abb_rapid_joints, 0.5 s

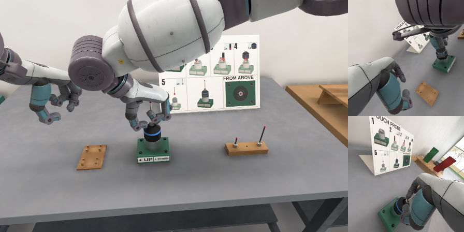R joints 122 1 -118 74 -88 103 -23, 749 57 968, 0 -4 -100, 4 -100 4, 9, tips 24 37 133, 26 79 136, 9 54 93. L joints 91 49 -61 83 86 -64 -20, 839 270 1016, 0 0 -100, -68 73 0, 13, tips 24 -35 133, 26 -82 136, 9 -55 93. Torso joints 481. Camera 298 224 1343, 72 -38 -58, -46 -89 1
T_ROB_R: MoveAbsJ [122.3,0.6,-117.9,74.0,-87.5,103.0,-23.5], vmax, fine, tool0;
T_ROB_R: g_MoveTo 9.2;
T_ROB_R: Set_thumb [24.4,37.0,132.9];
T_ROB_R: Set_index [26.3,79.4,135.5];
T_ROB_R: Set_middle [8.9,53.9,92.5];
T_ROB_L: MoveAbsJ [90.6,49.0,-61.4,83.3,86.1,-64.3,-19.6], vmax, fine, tool0;
T_ROB_L: g_MoveTo 13.0;
T_ROB_L: Set_thumb [24.2,-34.7,133.4];
T_ROB_L: Set_index [26.1,-81.5,135.7];
T_ROB_L: Set_middle [8.8,-54.6,92.8];
Set_torso [481.1];

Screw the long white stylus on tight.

T_ROB_R: MoveAbsJ [126.4,14.7,-118.3,99.8,-119.8,78.0,-63.4], vmax, fine, tool0;
T_ROB_R: g_MoveTo 9.5;
T_ROB_R: Set_thumb [24.7,37.4,133.7];
T_ROB_R: Set_middle [8.9,53.9,92.6];
T_ROB_L: MoveAbsJ [91.0,49.1,-61.2,83.6,86.0,-64.5,-19.3], vmax, fine, tool0;
T_ROB_L: Set_thumb [24.3,-34.0,133.8];
T_ROB_L: Set_middle [8.0,-54.8,92.8];
Set_torso [478.2];
